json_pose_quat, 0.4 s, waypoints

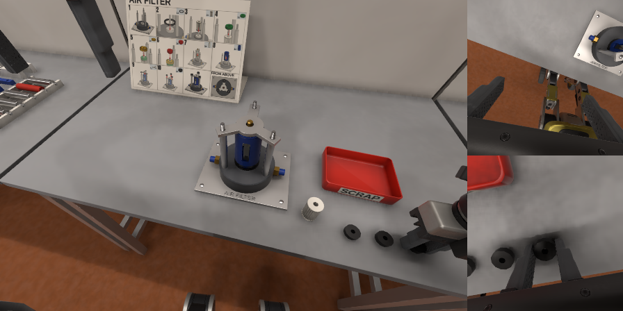R 261 -341 16, 0 0 -100, -14 -99 0, 29. L 331 229 314, 0 0 -100, 0 -100 0, 110. Base. Head 5 50. Camera 117 7 421, 64 6 -77, 9 -100 0
{"right": {"position": [0.261, -0.341, 0.016], "rotation": [0.000, 0.998, -0.070, 0.001], "gripper": 0.029}, "left": {"position": [0.331, 0.229, 0.314], "rotation": [0.000, 1.000, 0.000, 0.000], "gripper": 0.110}, "base": [0.000, 0.000, 0.000], "head": [0.086, 0.873]}

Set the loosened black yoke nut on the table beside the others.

{"right": {"position": [0.260, -0.341, 0.016], "gripper": 0.044}, "head": [0.086, 0.871]}
